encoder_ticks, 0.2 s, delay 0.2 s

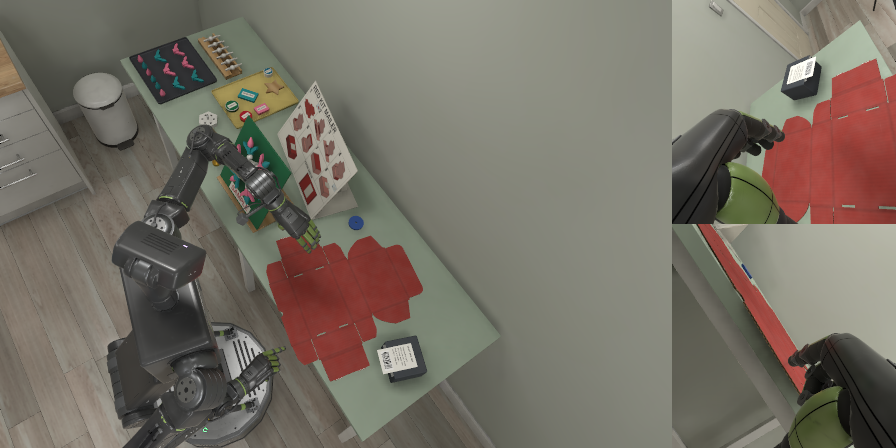R joints -58 16 -9 134 -11 -1 -8, 242 -151 842, 64 0 -76, 66 50 56, 72, tips 15 -12 123, 15 106 124, 6 43 74, -10 40 66, -22 39 60. L joints 94 55 -67 125 92 -70 9, 402 116 1150, 18 1 -98, -47 88 -8, 96, tips 15 8 124, 21 -103 125, 4 -103 125, -12 -104 122, -28 -102 103. Torso joints 454. Base. Camera 160 -472 2444, 25 40 -88, 92 -37 10
1385,2234,1942,3578,1920,2039,1958,72,15,-12,123,15,106,124,6,43,74,-10,40,66,-22,39,60,3116,2677,1281,3473,3089,1250,2147,96,15,8,124,21,-103,125,4,-103,125,-12,-104,122,-28,-102,103,454,0,0,2048

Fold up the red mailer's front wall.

1412,2219,1930,3530,1915,2058,1953,71,15,-12,123,15,106,124,6,43,74,-10,41,66,-21,39,60,3018,2630,1207,3451,2982,1356,2033,89,15,4,125,21,-98,126,4,-100,125,-12,-100,122,-28,-101,104,456,0,0,2048
